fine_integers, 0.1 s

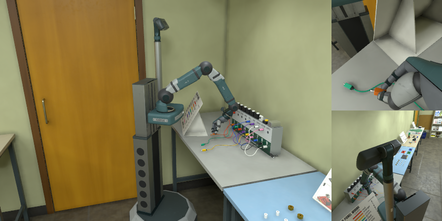R 395 109 64, -11 -69 -71, -76 52 -39, 0, tips 14 37 123, 16 57 125, 7 45 63. Base. Camera 742 -1708 812, -36 89 -30, 93 36 -3
39548,10892,6445,10322,-23695,8933,0,1450,3688,12300,1627,5673,12470,667,4517,6346,0,0,0

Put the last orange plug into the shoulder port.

40312,12220,7331,6869,-24542,10263,0,1989,7198,10394,2347,2187,10412,665,4515,6328,-5,1,-2
